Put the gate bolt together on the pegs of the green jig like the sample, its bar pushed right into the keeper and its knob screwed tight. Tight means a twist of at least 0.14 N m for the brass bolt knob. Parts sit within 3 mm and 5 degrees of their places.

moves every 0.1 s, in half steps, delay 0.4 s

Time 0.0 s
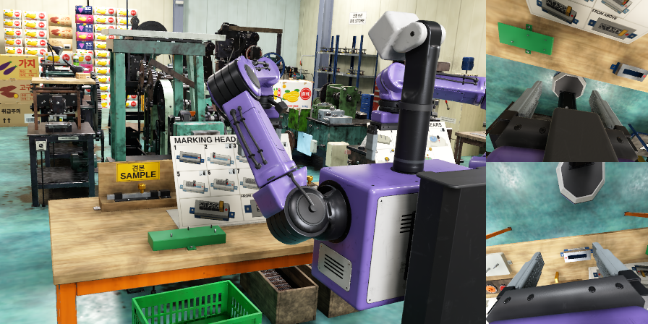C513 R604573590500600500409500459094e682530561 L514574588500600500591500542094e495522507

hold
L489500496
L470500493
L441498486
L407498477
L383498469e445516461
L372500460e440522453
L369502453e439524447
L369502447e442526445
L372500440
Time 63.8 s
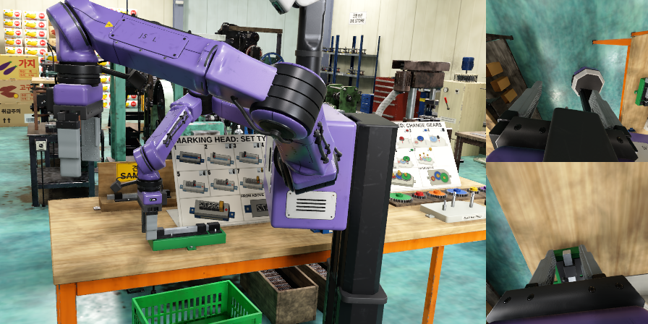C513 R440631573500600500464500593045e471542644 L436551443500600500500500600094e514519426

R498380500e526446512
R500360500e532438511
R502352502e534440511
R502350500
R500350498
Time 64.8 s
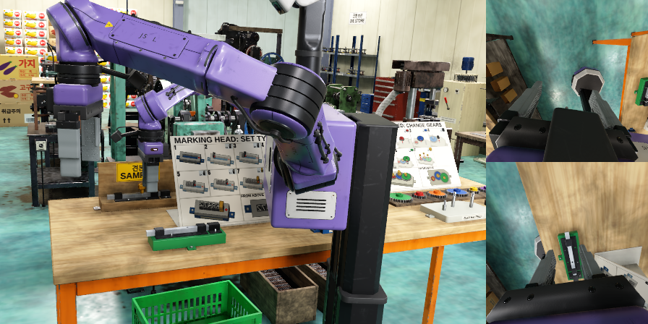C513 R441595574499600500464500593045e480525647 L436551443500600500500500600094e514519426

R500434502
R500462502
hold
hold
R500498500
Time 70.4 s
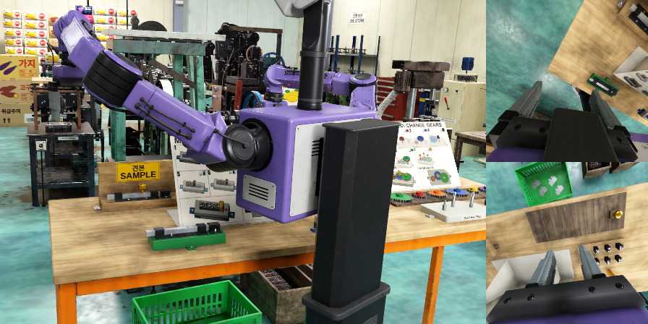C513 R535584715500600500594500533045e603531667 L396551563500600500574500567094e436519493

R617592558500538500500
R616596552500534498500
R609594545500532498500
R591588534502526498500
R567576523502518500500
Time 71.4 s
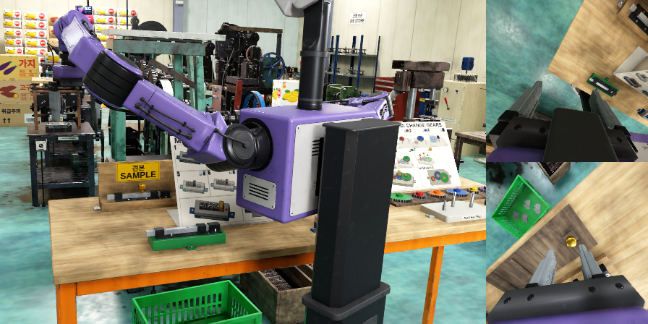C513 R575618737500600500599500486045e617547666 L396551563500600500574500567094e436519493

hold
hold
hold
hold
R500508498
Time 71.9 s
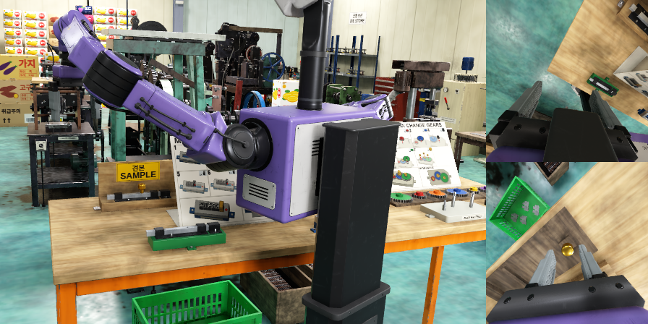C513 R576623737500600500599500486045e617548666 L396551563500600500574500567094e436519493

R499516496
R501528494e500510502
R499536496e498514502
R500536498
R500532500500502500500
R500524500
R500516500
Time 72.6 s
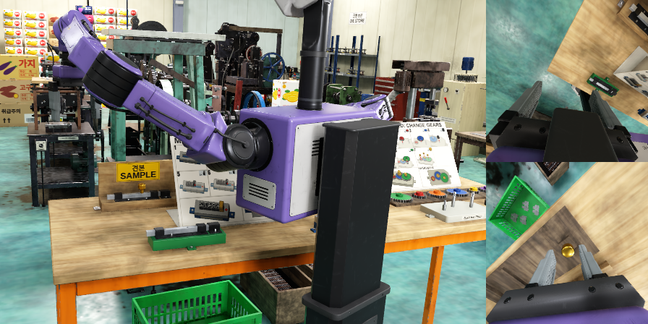C513 R576625737500600500599500486045e617548666 L396551563500600500574500567094e436519493

R500510500500500500500
R500504500
hold
hold
R500500500500500500460
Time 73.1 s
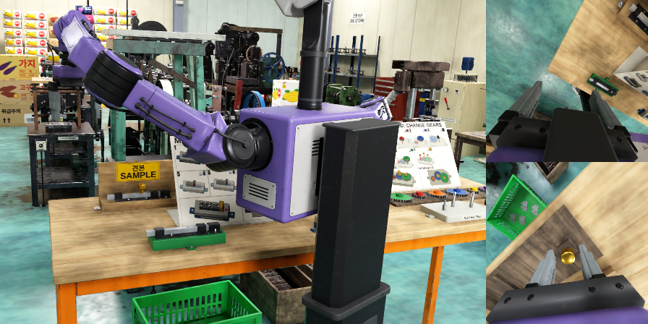C513 R576631736500600500599500485045e616550667 L396551563500600500574500567094e436519493

R500500500500500500460
R500500500500500500460
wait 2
R500500498500500500475
R500496498
R500476498
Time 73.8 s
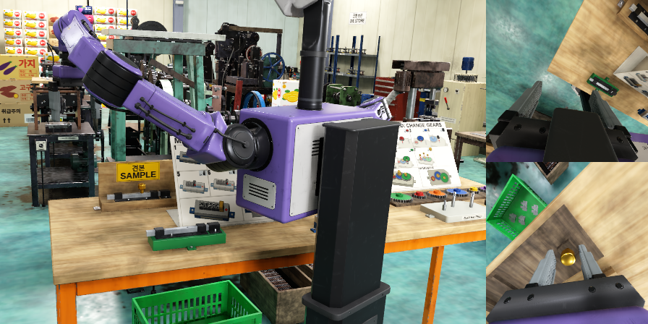C513 R576631736500600500599500485025e615550667 L396551563500600500574500567094e436519493

R500450500500498500500
R500410500500492500500
R500378500500484500500
R495356497500476500500
R490348488500472500500
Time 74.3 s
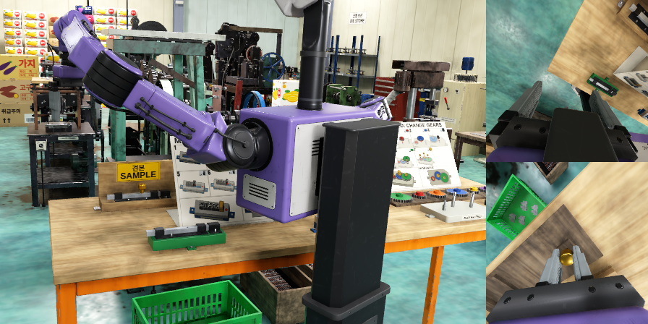C513 R576629736500600500599500485024e616549667 L396551563500600500574500567094e436519493

R477350469498468500500
R463358449500466498500
R448366432500464498500e514480488
R438376417500462498500
R432384410498462498500
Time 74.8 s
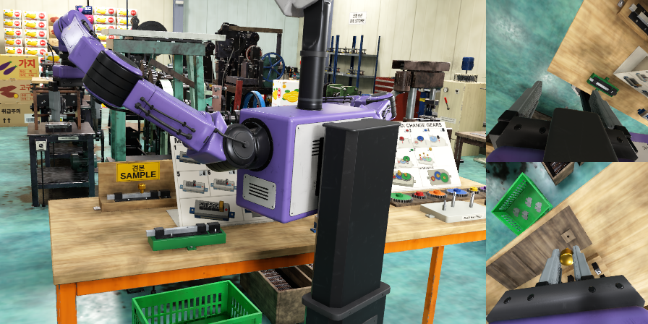C513 R575607736500600500600500497024e619546665 L396551563500600500574500567094e436519493

R430390406498460500500
R429396400498458500500
R428400396498456500500
R425408391498454498500
R423414389500454498500
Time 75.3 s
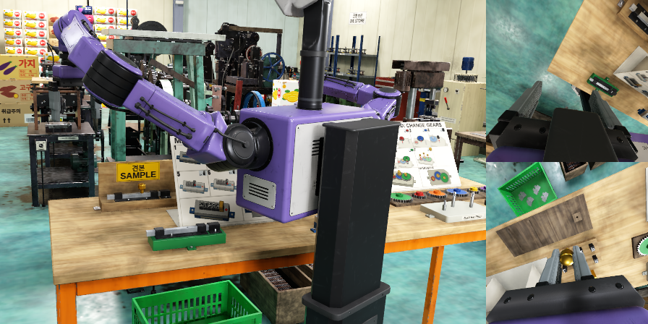C513 R565583722500600501598500520024e622541662 L396551563500600500574500567094e436519493

R418418386500452498500
R416422382500452500500
R415426380498452500500
R415434378498452500500e457444495
R415444376498450500500
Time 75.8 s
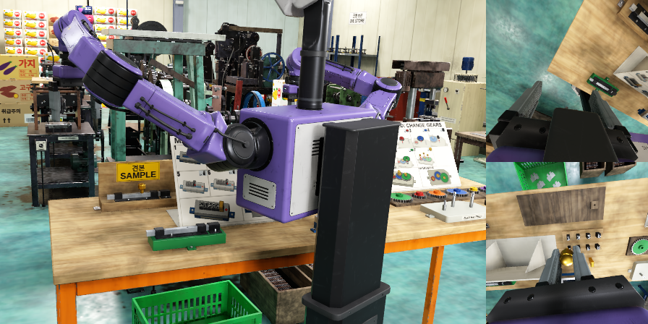C513 R551565703500600501588500547024e621534661 L396551563500600500574500567094e436519493

R410454373498450500500
R407466369498450500500
R405476366498450500500
R403490368498448500500
R403502370498448500500
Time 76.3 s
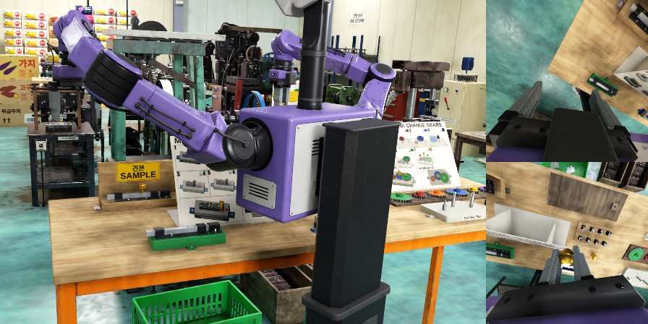C513 R533551678500600501567499575024e612521659 L396551563500600500574500567094e436519493

R405516370498448500500e411474501
R407524369498450500500e405480500
R408536371498450500500
R408544371498450502500
R408556375498450502500
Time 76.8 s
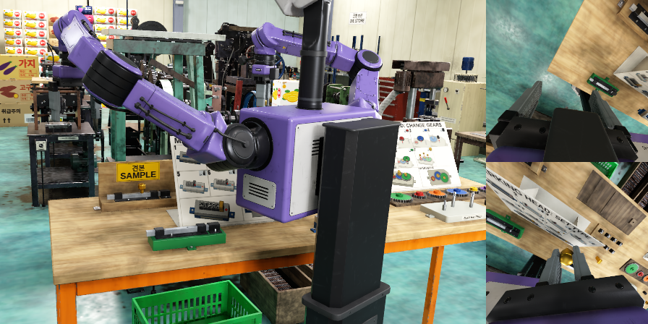C513 R515549653501600501538499592024e597512658 L396551563500600500574500567094e436519493

R411566377498452502500
R413574381498452502500
R418580382498454500500e378524488
R420582386498454502500
R422586387498456502500
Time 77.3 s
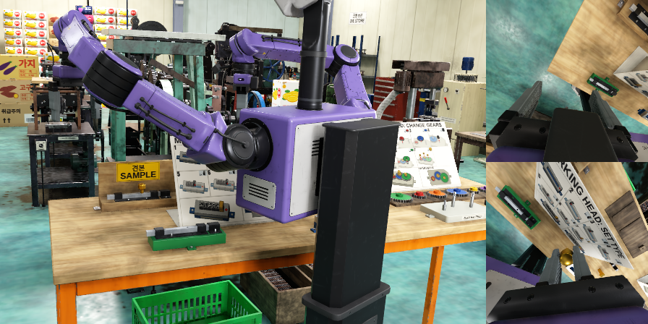C513 R498557630501600501507499600024e577510657 L396551563500600500574500567094e436519493

R423592389498456502500
R425598391498458502500
R427604392498460502500
R430606398498462502500e389568454
R435612403498462502500e397576452
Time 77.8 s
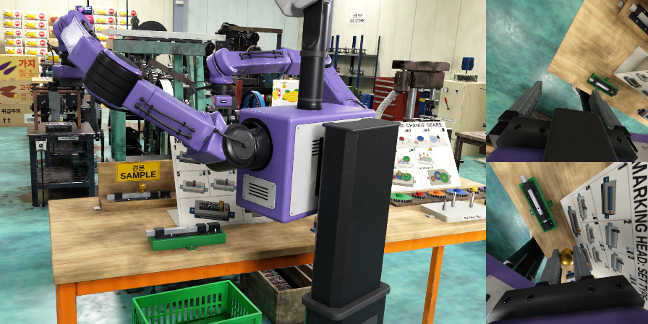C513 R483573608501600501478499598024e554515653 L396551563500600500574500567094e436519493

R441620413498464502500e407584453
R454632429498466502500e422588460
R467640449498470502500e441590471
R481630469498474502500e459582485
R491610483498480502500e472570492
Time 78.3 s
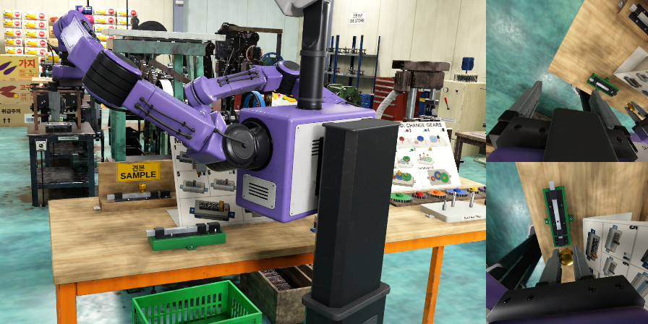C513 R471591591501600501456500590024e537524646 L396551563500600500574500567094e436519493

R497574492
hold
R500518498500498500500
hold
hold
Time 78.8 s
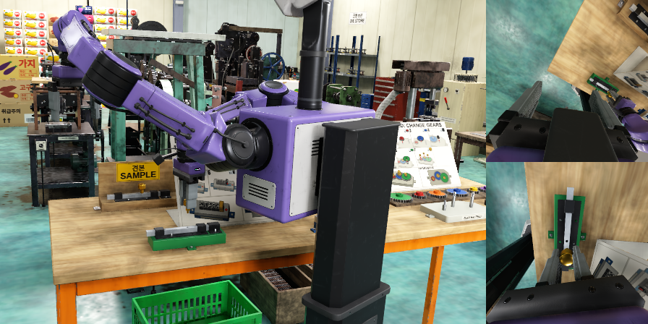C513 R466614583500600500441500581024e525539640 L396551563500600500574500567094e436519493

hold
R500506502
R500514502
R500520500
R500520500
R500514500
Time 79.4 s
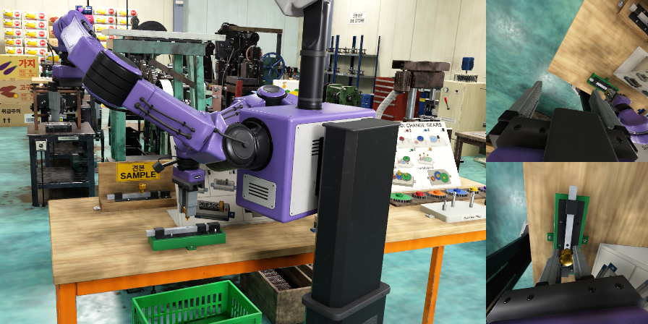C513 R466618583500600500440500580024e524542640 L396551563500600500574500567094e436519493

R500508500
hold
hold
hold
hold
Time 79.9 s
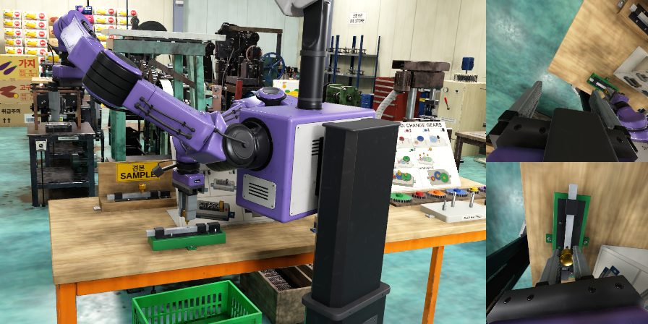C513 R466621583500600500440500580024e524544640 L396551563500600500574500567094e436519493

R500502500
R502504502
R502506502
R502508502
R500510502
R500512500
R500512500
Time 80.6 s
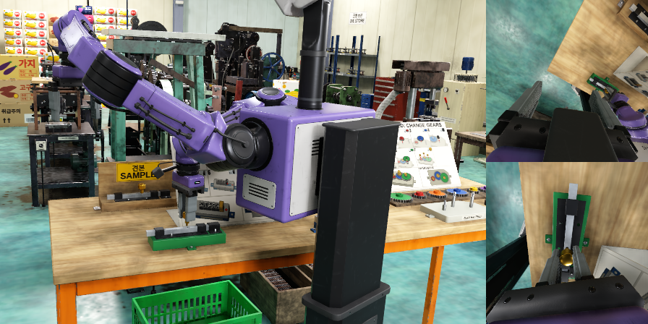C513 R466622583500600500440500580024e524544639 L396551563500600500574500567094e436519493

R500512500
hold
hold
hold
hold
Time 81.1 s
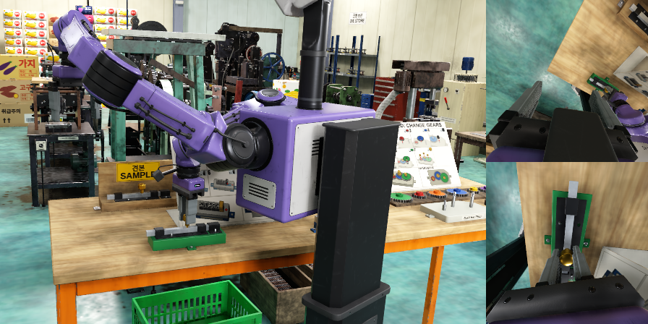C513 R466624583500600500440500580024e524546640 L396551563500600500574500567094e436519493

R500500500
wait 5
R500500502500508500500
R500500502500522500500
R500500502500562500500
R500500502500606500500e500460486
R501500504500640500500
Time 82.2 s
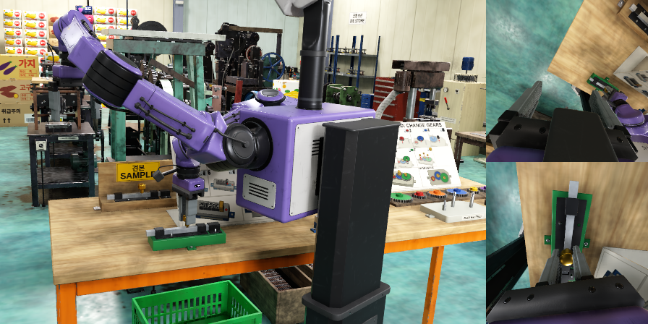C513 R466624583500600500440500580024e524545639 L396551563500600500574500567094e436519493

R501500504502658500500
R501500506502664500500e500438465
R501500506502666500500
R503500506502666500500
R503500506502666498500e500444453
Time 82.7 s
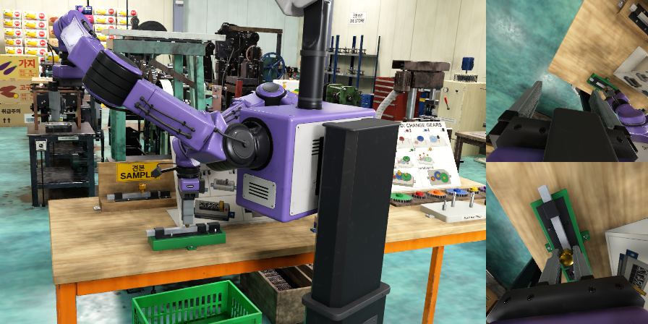C513 R466624584500600499490501599024e524541638 L396551563500600500574500567094e436519493

R505500503502668498500e500460464
R505502503502668498500e498480478
R507502503502668498500e498492488
R506502501500666498500e499498494
R506502501500666498500e500500498
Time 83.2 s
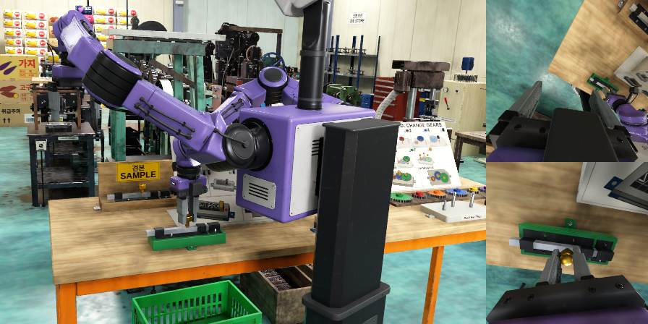C513 R466624584499600499583501555024e524529631 L396551563500600500574500567094e436519493

R508502501500666498500e500500500
R508502501500668498500e498502500
R508502499500668498500e498502500
R508502499498668498500e499506504
R508502499498666498500e498504502
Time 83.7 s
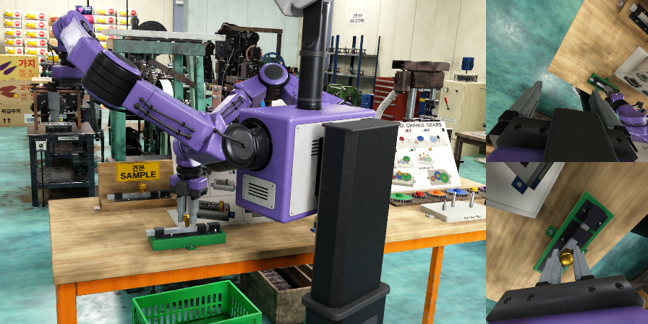C513 R466624584499600500587501451024e524526628 L396551563500600500574500567094e436519493

R506502499498666498500e500504502
R506502499498666498500e500500498
R504502499498666500500e498504502
R504502499500666500500e498504502
R504502497498666500500e500500500
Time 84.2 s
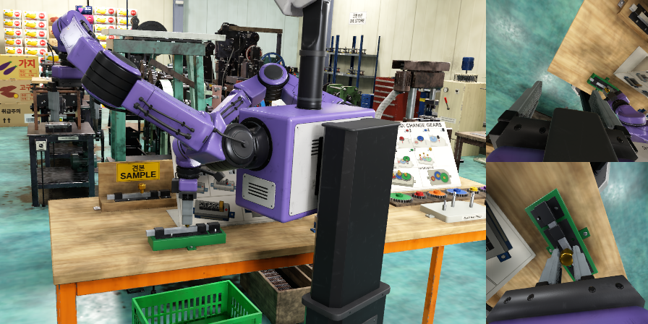C513 R466624584499600500495500400024e524526627 L396551563500600500574500567094e436519493

R504502497498662500500e500488486
R502502498498642502500e502488488
R502502500498614502500e500490488
R502502500500574502500
hold
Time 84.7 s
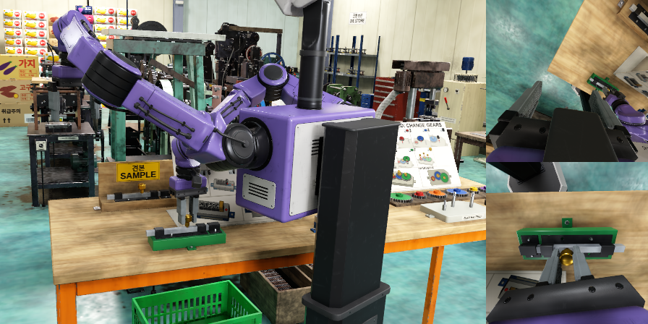C513 R466624583500600500405500468024e523526626 L396551563500600500574500567094e436519493

hold
R502502500500504500500
hold
hold
R500500500500500500500
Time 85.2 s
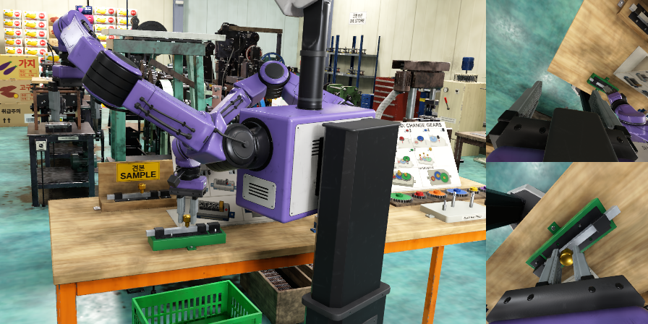C513 R466624583500600500402500519024e524524625 L396551563500600500574500567094e436519493

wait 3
R502500500500490500515
R502502500500476500508
R502502500500434500500e498524525
R502502500500394500500
R502502500500360500500e498552549
R502502500500342500500
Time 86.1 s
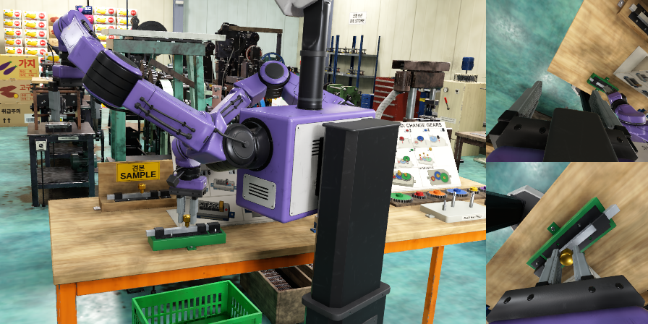C513 R466624583500600500402500520024e524524624 L396551563500600500574500567094e436519493

R502500500498336500500e500564551
R500500500500334500500
R500500502500334500500e503566542
R500500502500334500500
R500500502500334500500e503566532
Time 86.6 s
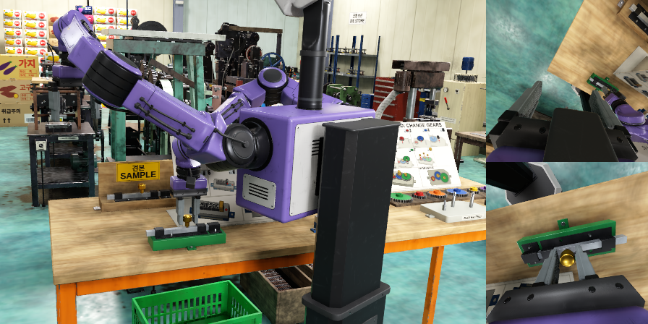C513 R466625583500600500410500457032e523530631 L396551563500600500574500567094e436519493

R502500502500334500500
R500500502502334500500e504564522
R500500502502334500500
R500500500500334500500e505562515
R500500500500334500500
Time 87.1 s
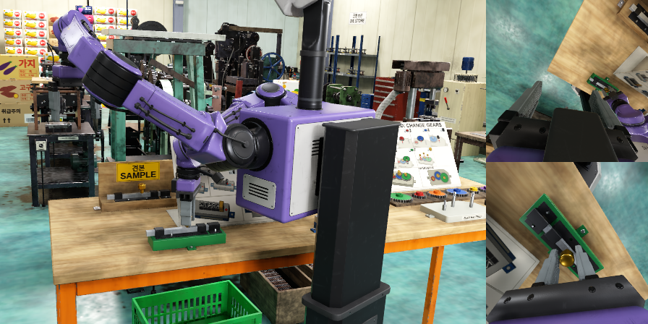C513 R466625584500600500497500400032e524542638 L396551563500600500574500567094e436519493

R502502500500334500500e508560513
R500502500500334502500
R500502500500334500500e507560505
R498500502500334500500
R500500502500334500500e506556499
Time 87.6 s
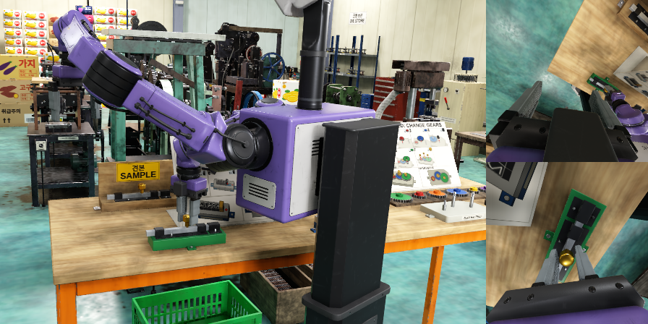C513 R466625584500600500592500462032e525555642 L396551563500600500574500567094e436519493

R500502502500334502500e508554499
R502500500500334502500e508554497
R500500500500338502500e507550495
R500500500500358500500
R500500500500388500500e505534493
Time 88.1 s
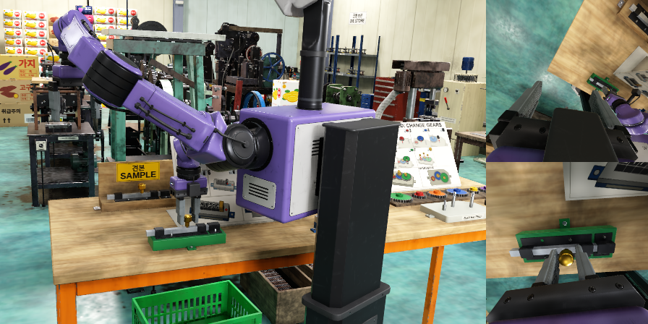C513 R466625584500600500583500556032e526564643 L396551563500600500574500567094e436519493

R500500500500428500500
hold
hold
hold
R500500500500498500500
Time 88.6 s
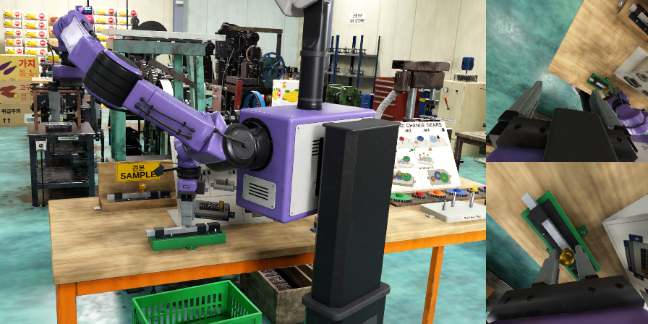C513 R466625584500600500498500600032e527573642 L396551563500600500574500567094e436519493

hold
hold
hold
R502498500500508500467
R502498500500522500500
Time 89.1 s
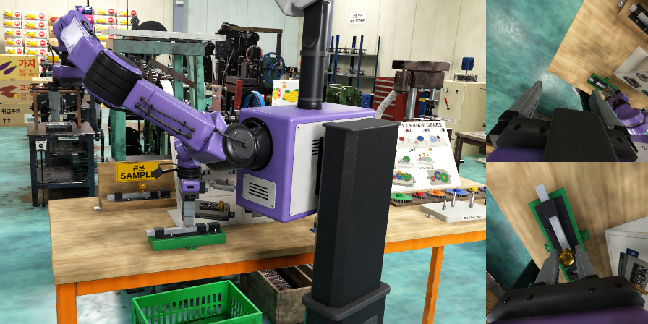C513 R466625584500600500481500598032e527574642 L396551563500600500574500567094e436519493

R500500500500564500500e496484503
R500500500500606500500
R502500500500640500500e493460505
R502500500500658500500e493454505
R502500500500664500500
R502500502500666500500e492450501
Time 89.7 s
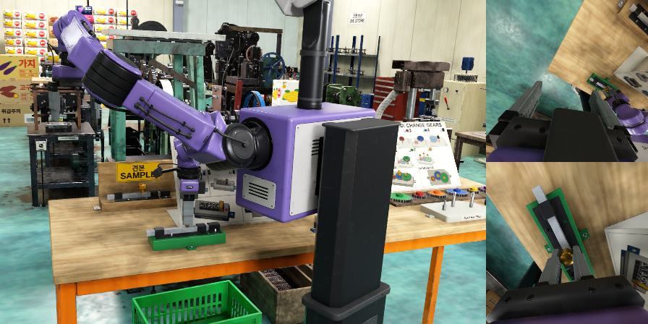C513 R466625584500600500498500600024e527572642 L396551563500600500574500567094e436519493

R502500502500666500500e494448501
R502500502500666502500e496450501
R504500501500668502500e493448497
R504500501500668502500
R504500501500668500500e497448494
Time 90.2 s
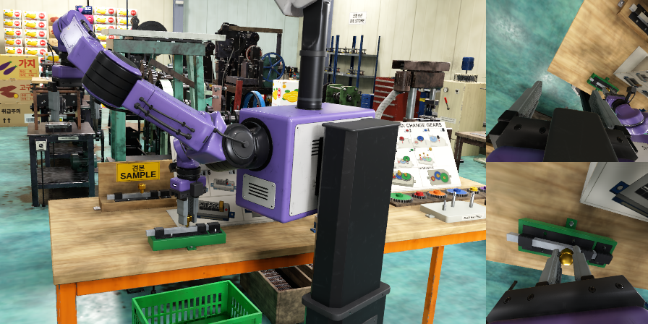C513 R466625584500600500578500563024e526564643 L396551563500600500574500567094e436519493

R505500503500666500500
R505500503500666500500e496444487
R504500501500666500500e495442483
R504500501500666500500
R504500501500668500500e496442476
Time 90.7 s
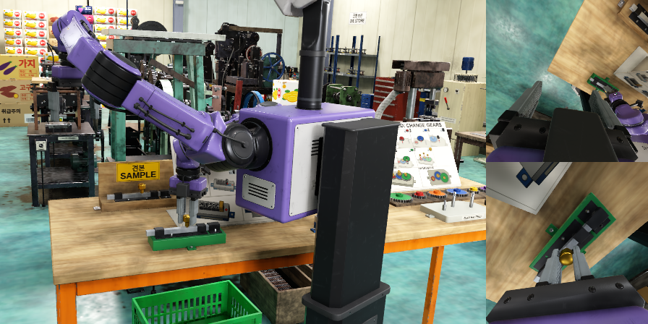C513 R466625584500600500591500459024e524554642 L396551563500600500574500567094e436519493

R506500501500668498500
R506500501500668498500e499440470
R504500501500666498500e498440464
R504500501500666498500e500442462
R504500499500666500500
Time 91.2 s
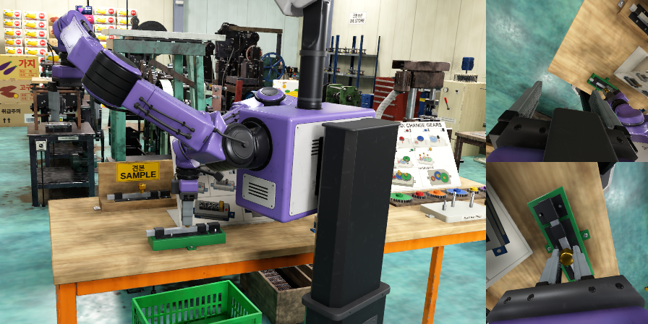C513 R466625584499600500506500400024e524543639 L396551563500600500574500567094e436519493

R504500499500662500500e500444453
R504500499500642500500
R502500500500612500500
R502500502500572500500
R500500502500540500500
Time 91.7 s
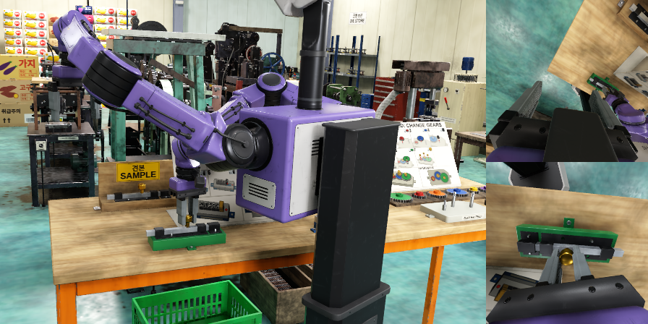C513 R466625584500600500414500450024e523532632 L396551563500600500574500567094e436519493

hold
hold
hold
hold
R500500500500492500515
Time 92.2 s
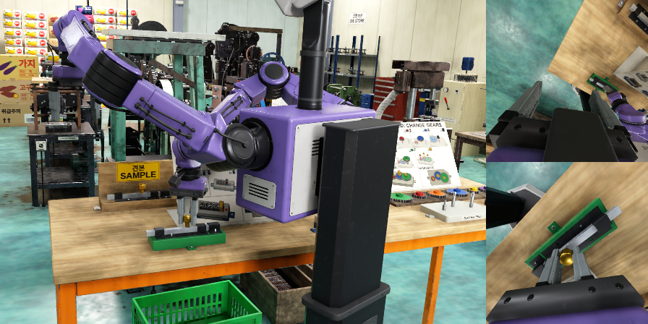C513 R466625584500600500402500518024e524525625 L396551563500600500574500567094e436519493

R500500500500476500508e500510512
R500500500500436500500
R500500500500394500500e499540541
R502500500500360500500
R502500500500344500500e500560551
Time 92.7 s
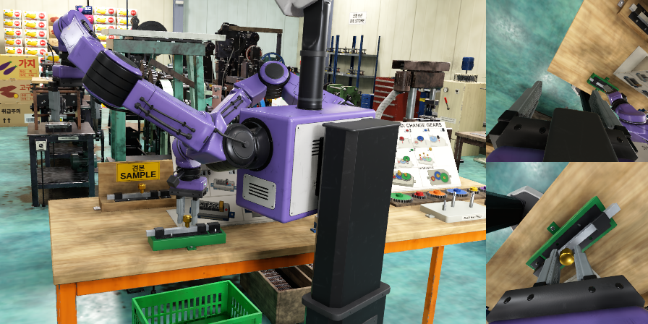C513 R466625584500600500402500520040e524524625 L396551563500600500574500567094e436519493

R500500502500338500500
R500500502500336500500e501564542
R500498500500336500500e502562536
R500500500500336500500
R500500500500336502500e503562528
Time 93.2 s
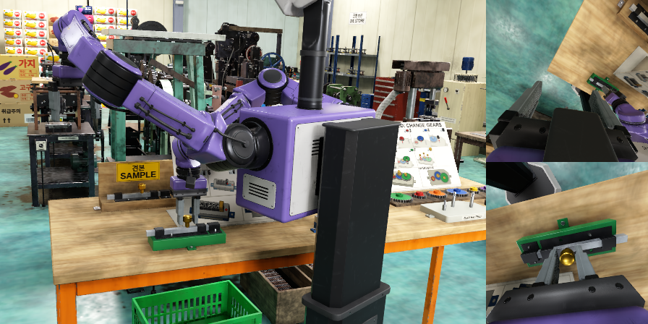C513 R466625584500600500410500457032e523531631 L396551563500600500574500567094e436519493

R500500500500334502500
R500500500500334502500e504562522
R502500500500334500500e503558516
R500500500502336500500e507562517
R500500500502336500500
